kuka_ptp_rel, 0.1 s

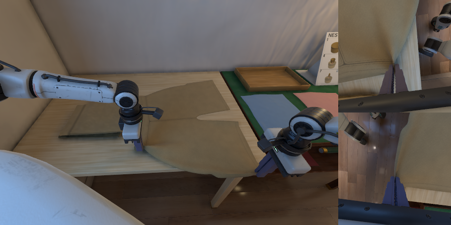R joints 99 24 -123 89 -80 61 -61, 488 -132 812, 0 1 -100, 86 52 0, 3. L joints 80 67 -100 119 77 -76 -5, 372 296 812, -1 0 -100, -86 -52 1, 5. Torso joints 353. Base. Head 29 45. Camera 142 39 1325, 62 34 -70, 48 -88 0

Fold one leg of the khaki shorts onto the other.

R: PTP_REL {A1 0.50, A2 0.76, A3 -0.40, A4 1.79, A5 -0.64, A6 -0.03, A7 1.23}
R: GRIP(5.7)
L: PTP_REL {A1 -0.12, A2 0.17, A3 -0.03, A4 1.19, A5 -0.44, A6 -0.13, A7 0.80}
L: GRIP(0.0)
